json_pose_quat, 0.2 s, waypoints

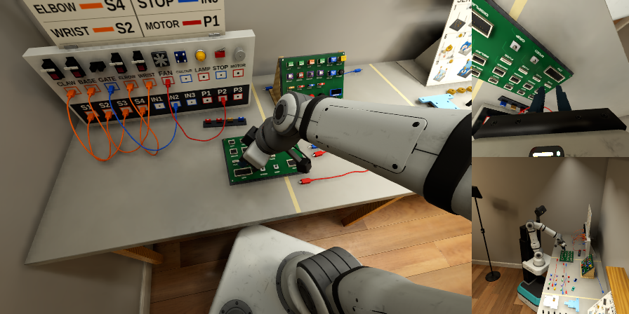R 264 253 67, 7 41 -91, -98 18 0, 22. Base. Head 21 56. Camera -10 175 498, 52 20 -83, 36 -93 0
{"arm": {"position": [0.264, 0.253, 0.067], "rotation": [0.164, -0.626, 0.750, 0.137], "gripper": 0.022}, "base": [0.000, 0.000, 0.000], "head": [0.365, 0.976]}

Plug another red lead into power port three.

{"arm": {"position": [0.269, 0.204, 0.068], "rotation": [0.145, -0.691, 0.694, 0.140]}}
